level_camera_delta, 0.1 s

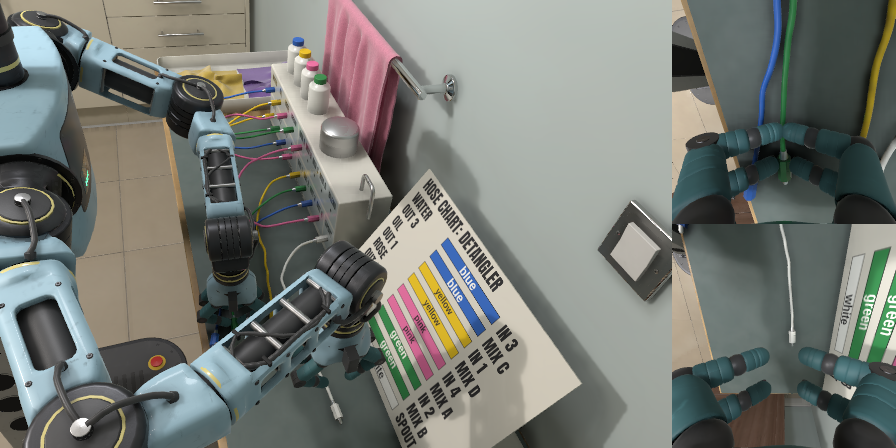R 65 679 385, 0 100 0, 94 0 34, 24, tips 19 -20 109, 19 20 109, -19 20 109, -19 -20 109. L -106 803 557, 0 100 3, 98 0 19, 0, tips 19 5 111, 19 -8 110, -19 -12 109, -19 13 109. Base. Camera 1590, 7 69 72, 99 -10 0

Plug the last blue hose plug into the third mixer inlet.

R500500500t500500500i500501499m500500500r500499499 L501497502t500496497i500505496m500503498r500497498 B500500500
